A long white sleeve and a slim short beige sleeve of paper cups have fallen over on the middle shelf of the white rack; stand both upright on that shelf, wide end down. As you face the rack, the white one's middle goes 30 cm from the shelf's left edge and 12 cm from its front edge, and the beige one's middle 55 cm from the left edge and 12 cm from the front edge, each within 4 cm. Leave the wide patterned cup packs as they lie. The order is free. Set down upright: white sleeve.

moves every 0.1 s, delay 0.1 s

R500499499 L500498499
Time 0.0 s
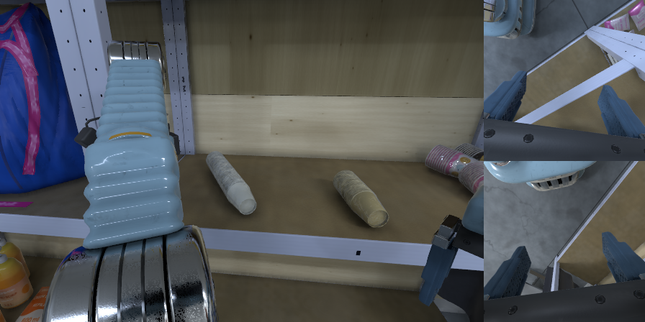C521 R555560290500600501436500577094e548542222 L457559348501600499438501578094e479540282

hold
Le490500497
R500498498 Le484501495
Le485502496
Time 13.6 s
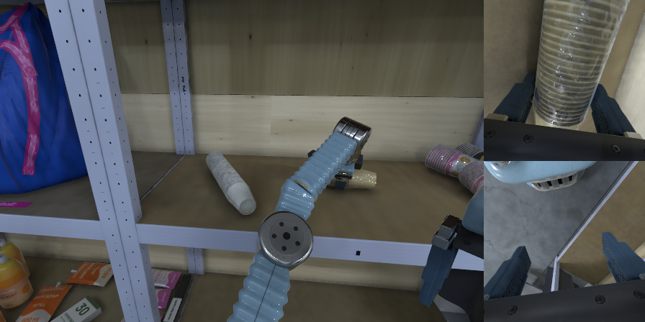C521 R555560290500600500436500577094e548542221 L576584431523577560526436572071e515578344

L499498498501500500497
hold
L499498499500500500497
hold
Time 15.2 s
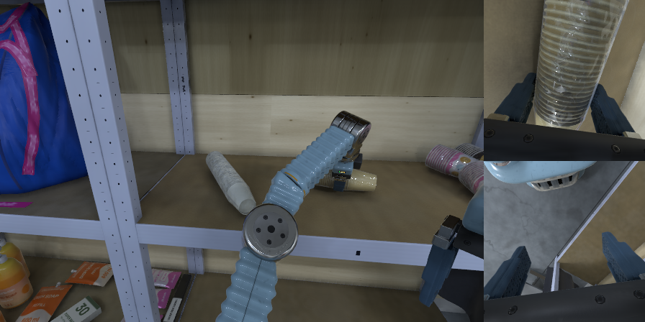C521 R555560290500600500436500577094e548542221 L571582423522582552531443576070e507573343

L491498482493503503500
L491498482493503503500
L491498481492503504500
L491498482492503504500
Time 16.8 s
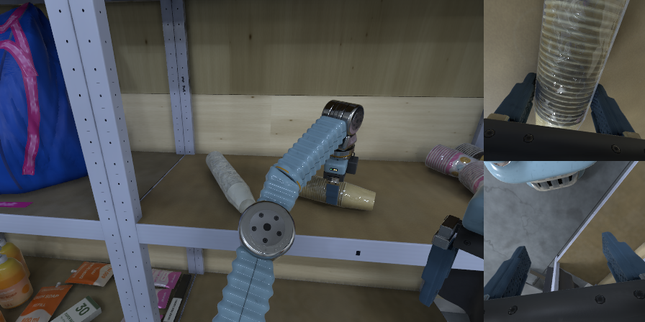C521 R555560290500600500436500577094e548542221 L561584404514597521548475584070e507571342

L500498498500500500497
hold
hold
L499498499500500500512
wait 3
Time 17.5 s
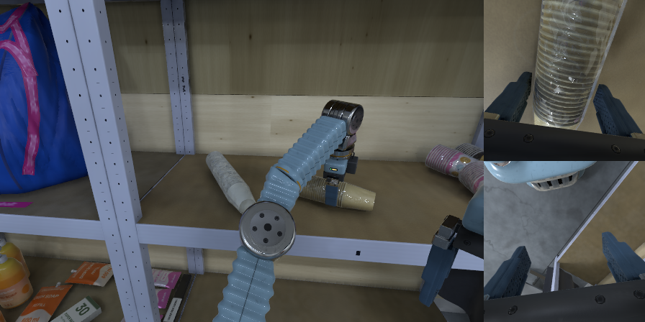C521 R555560290500600500436500577094e548542221 L561584404514597521548475584082e507571342

hold
L500499499502499502500
L500500499503498504500
L500501499504498506500
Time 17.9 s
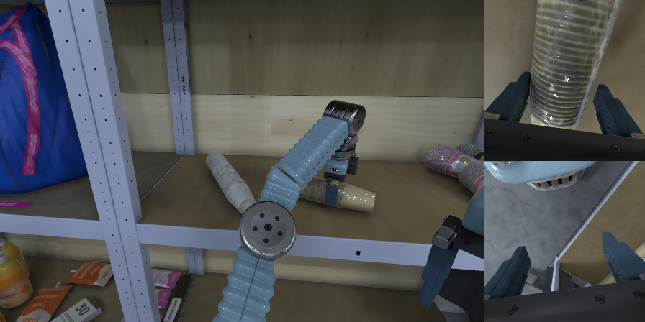C521 R555560290500600500436500577094e548542221 L561585404511597522548475584082e507571342

L499502499505498509500
L498502500505497510500
L499501500505497509500
L499500500505498507500
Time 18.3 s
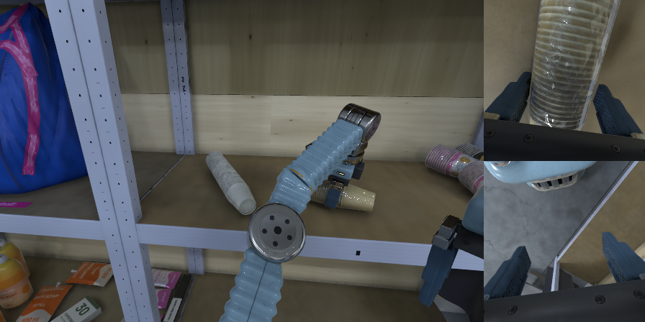C521 R555560290500600500436500577094e548542221 L561586404496595530548475584082e512571340

L499500500504498505500
L499499499502499503500
hold
hold
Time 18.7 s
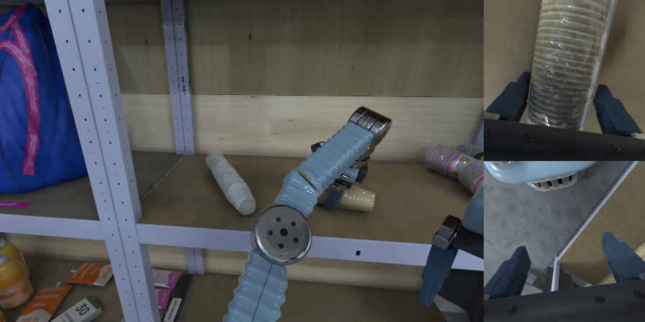C521 R555560290500600500436500577094e548542221 L561587404491594533548475584082e512571340

L500498499500500500495
hold
L499498499500500500495
hold
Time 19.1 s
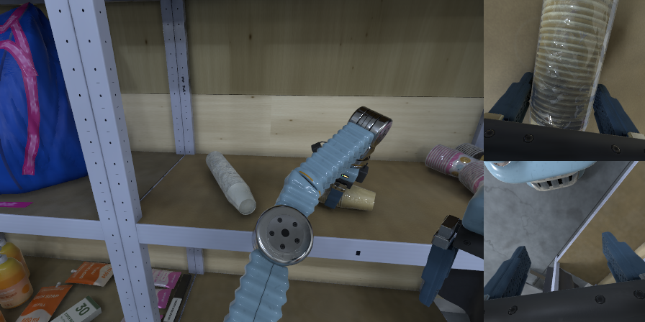C521 R555560290500600500436500577094e548542221 L561586405491594533548475584072e513571340

L500499498500500500495
L500499498
hold
hold
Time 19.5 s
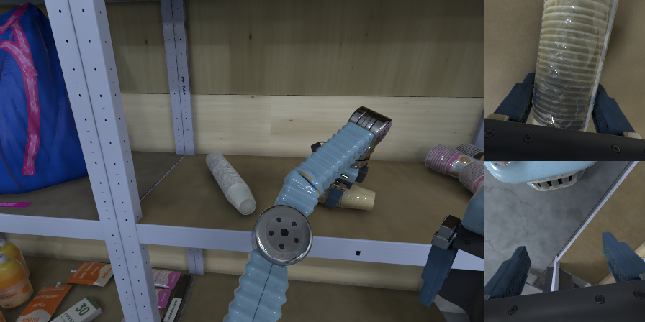C521 R555560290500600500436500577094e548542221 L561586404491594533548475584070e513571340

L500497499500500500495
L500495499
L500490498500499498500
L500485497500498496500
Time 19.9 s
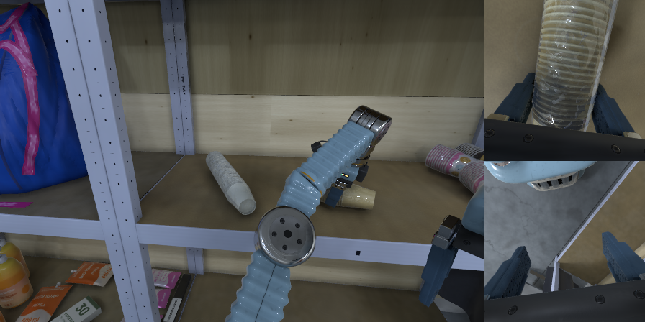C521 R555560290500600500436500577094e548542221 L561586404491594533548475584070e514572339

L500482496500497493500
L500481495499496490500
L499481495498496487500
L500484496498495486500
